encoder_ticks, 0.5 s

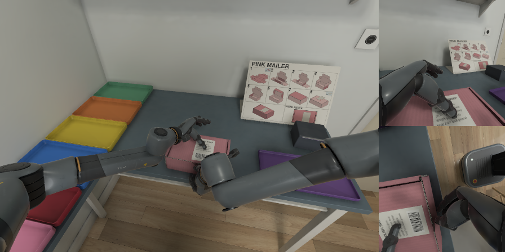R joints 88 41 -113 116 44 -45 -99, 520 42 828, 71 52 -48, -38 -28 -88, 10, tips 17 33 124, 25 60 125, 6 60 125, -14 61 121. L joints 45 50 -69 86 -26 -11 138, 666 31 885, 25 -68 -69, -94 -1 -33, 96, tips 19 7 124, 29 -105 124, 6 -105 125, -18 -105 121. Torso joints 633. Base. Head 9 41. Camera 133 13 1395, 74 11 -66, 15 -99 0
3045,2511,765,3373,2545,1541,925,10,17,33,124,25,60,125,6,60,125,-14,61,121,2556,2613,1261,3031,1753,1924,3621,96,19,7,124,29,-105,124,6,-105,125,-18,-105,121,633,0,0,2048,2146,2518

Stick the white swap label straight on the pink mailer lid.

3046,2511,765,3373,2547,1541,924,11,17,33,124,25,59,124,6,60,125,-14,60,120,2509,2636,1279,3092,1730,1897,3612,96,13,15,120,29,-105,124,6,-105,125,-17,-105,121,632,0,0,2048,2147,2518
